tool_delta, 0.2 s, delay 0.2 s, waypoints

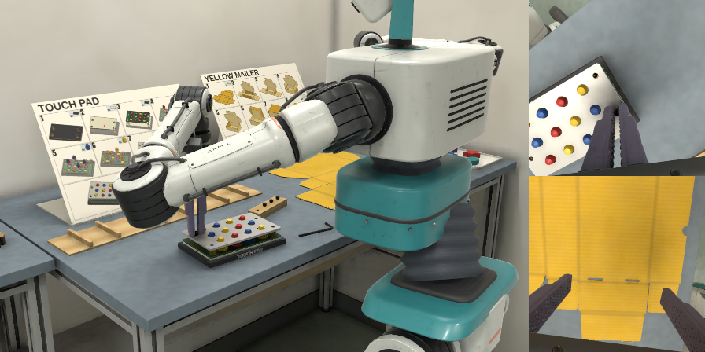R 261 404 1557, 0 100 0, 61 0 -79, 126. L -139 476 1148, -1 100 0, -96 -1 -28, 8. Base. Camera 1354, 0 30 95, 100 0 0

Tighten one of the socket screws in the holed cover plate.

R500500500500500499500 L501500500500499557498 B500500500
